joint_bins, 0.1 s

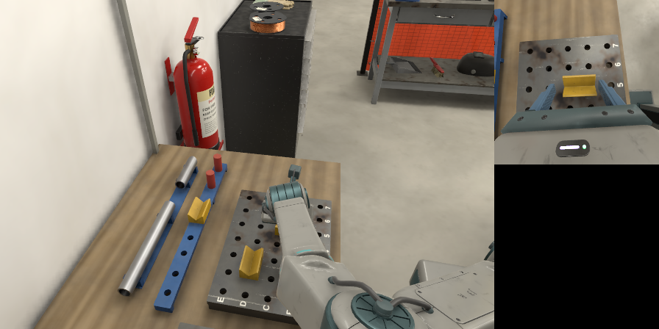R joints -46 70 -78 126 -110 -37 18, 462 -195 931, 3 -55 -84, -100 -6 0, 84. Torso joints 566. Base. Camera 407 406 1597, 19 -75 -63, -97 -23 -2

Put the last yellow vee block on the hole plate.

130 122 130 126 131 134 112 194 128 128 128 128
